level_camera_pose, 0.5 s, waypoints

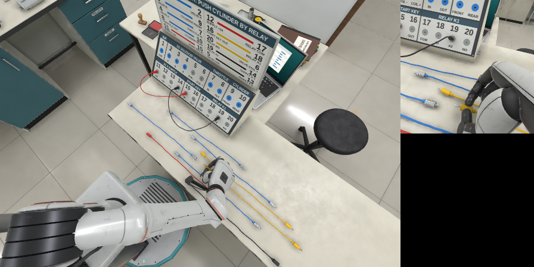R -3 862 152, -37 90 25, 68 8 73, 0, tips 24 52 154, 26 80 156, 9 65 89, -14 61 79, -31 59 72. Base. Camera 892, -4 93 36, 100 5 0
R499716288463590525568508573000t500500500i500500500m500500500r500500500l500500500 B500500500

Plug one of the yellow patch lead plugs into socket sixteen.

R491706295464592514574519565000t503513494i502488494l501500500
